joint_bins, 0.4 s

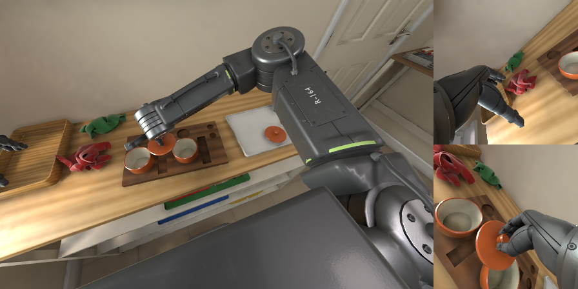R joints 101 12 -110 108 56 -68 94, 481 64 989, 0 -1 -100, 97 23 0, 13, tips 12 24 104, 20 50 106, 4 51 105, -9 35 47, -18 35 43. L joints 1 81 21 126 74 -82 33, 432 371 1110, 0 0 -100, -100 0 0, 81, tips 13 10 103, 18 -89 104, 3 -90 105, -11 -90 102, -24 -88 86. Torso joints 752. Base. Head -20 55. Camera 121 -23 1411, 54 -20 -82, -34 -94 0

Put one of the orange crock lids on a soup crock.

112 90 136 85 128 125 121 0 128 128 128 127 127 127 128 128 128 128 128 128 128 128 128 129 129 127 128 129 128 129 255 128 128 128 128 128 128 128 128 128 128 128 128 128 128 128 127 128 128 128 128 128
